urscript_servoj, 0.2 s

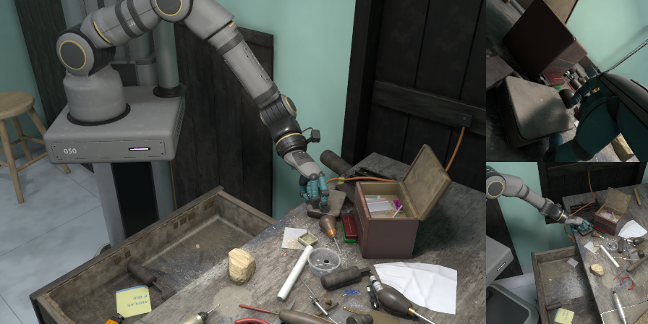R joints -73 55 1 89 -98 46 138, 343 488 18, 35 12 -93, 88 28 37, 30, tips 13 10 91, 13 69 92, 5 37 62. Torso joints 505. Camera 1094 343 578, -86 0 -52, 2 100 -3
servoj([-1.2682, 0.9664, 0.0122, 1.5570, -1.7167, 0.7972, 2.4109])
rq_move(160)
set_thumb([0.013, 0.010, 0.091])
set_index([0.013, 0.069, 0.092])
set_middle([0.005, 0.037, 0.062])
set_torso([0.505])

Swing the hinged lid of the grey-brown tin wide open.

servoj([-1.2665, 0.9432, 0.0186, 1.5561, -1.6890, 0.8074, 2.3742])
